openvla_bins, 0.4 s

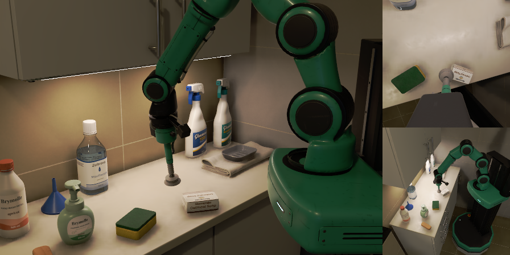R -50 143 1100, 9 88 46, 76 -36 54, 40. Camera 534, 0 -96 -28

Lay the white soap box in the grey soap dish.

176 139 143 128 129 129 0
